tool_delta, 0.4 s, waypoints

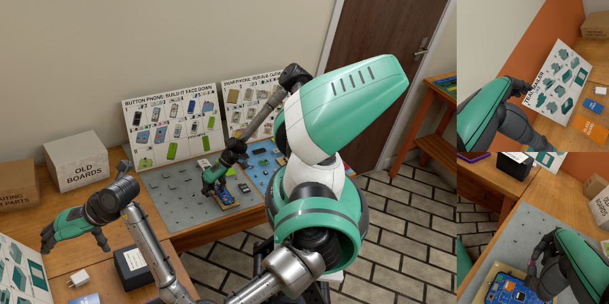R 72 1242 1194, 8 98 -17, -91 0 -42, 1, tips 17 34 106, 18 57 108, 6 44 67, -10 41 60, -22 41 54. L -243 806 601, 0 100 0, 100 0 -9, 96, tips 15 12 123, 21 -106 124, 4 -106 125, -13 -107 122, -28 -104 102. Base. Camera 2098, 7 64 76, 99 -11 0

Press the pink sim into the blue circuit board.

R500493501500500500499t500503499i500497499m500500500r500500500l501500500 L500500500 B500500500
